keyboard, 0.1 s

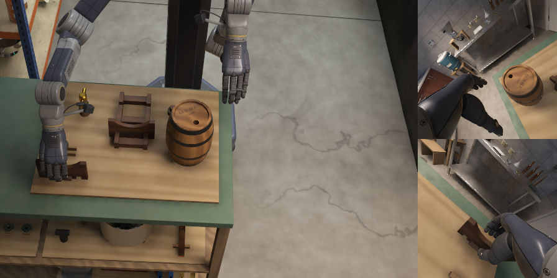R -295 1477 949, 0 100 1, 12 1 -99, 41, tips 15 19 125, 21 75 126, 4 74 126, -13 74 122, -28 77 109. L 165 1261 1124, 0 100 0, -3 0 100, 96, tips 15 12 123, 21 -106 124, 4 -106 125, -13 -107 122, -28 -104 102. Base. Camera 1543, 7 80 59, 100 -9 0

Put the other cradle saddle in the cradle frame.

R> f2 x1
